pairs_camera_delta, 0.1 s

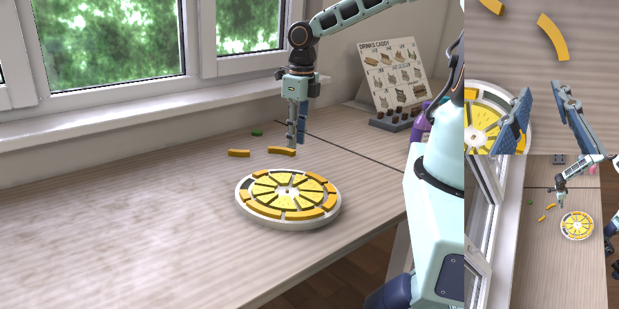R 180 -45 1011, 0 91 41, 63 -32 71, 34. Base. Camera 466, 0 -91 -42

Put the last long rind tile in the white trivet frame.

position x=-11 y=-14 z=+35 rotation rx=+0.7 ry=-7.7 rz=-3.5 | base forward=+0 left=+0 turn_left=+0.0
